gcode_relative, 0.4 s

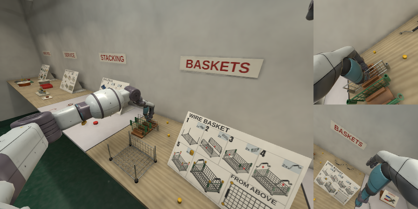R 600 -33 1483, 0 0 -100, 100 0 0, 119, tips 21 -13 152, 30 130 154, 6 130 155. L 819 572 936, 0 0 -100, -100 6 0, 0, tips 22 -48 153, 30 -66 154, 6 -66 153. Base. Head 36 25. Camera 215 55 1411, 73 54 -41, 59 -81 0

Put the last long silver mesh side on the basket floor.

T2 G91 G1 X-0.2 Y0.0 Z31.0
T2 M100 (middle) 0.0 1.1 -0.1
